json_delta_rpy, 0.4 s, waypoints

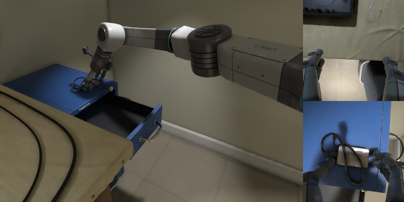R 940 -505 640, 45 5 -89, 18 -98 3, 86, tips 0 -52 146, 12 51 147, -12 52 146. L 567 363 822, 0 0 -100, 0 -100 0, 126, tips 0 75 145, 12 -74 147, -12 -74 147. Camera 366 40 1043, 39 -74 -55, -87 -49 3

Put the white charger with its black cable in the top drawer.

{"right": {"position": {"x": -0.2, "y": -0.1, "z": -0.3}, "rotation": {"roll": 0.2, "pitch": 0.0, "yaw": 0.0}, "grip": 0.61, "thumb": {"thumb_x": 0.0, "thumb_y": 5.0, "thumb_z": 0.0}, "index": {"index_x": 0.0, "index_y": -5.1, "index_z": 0.0}, "middle": {"middle_x": 0.0, "middle_y": -5.2, "middle_z": 0.6}}, "left": {"position": {"x": -0.2, "y": -0.1, "z": 0.3}, "rotation": {"roll": 0.0, "pitch": -0.1, "yaw": 0.0}}}
